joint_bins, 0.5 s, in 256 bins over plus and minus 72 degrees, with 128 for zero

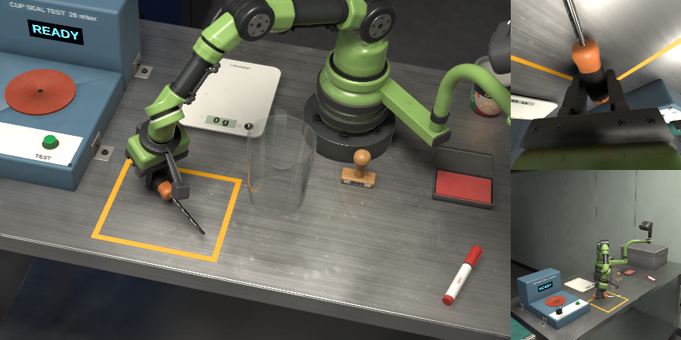R joints 1 67 73 -36 48 91, 397 -54 46, 1 -26 -97, 100 6 0, 31. Camera 869 899 1125, -41 -57 -71, -84 55 5

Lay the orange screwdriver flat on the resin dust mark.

129 132 125 128 128 129 0
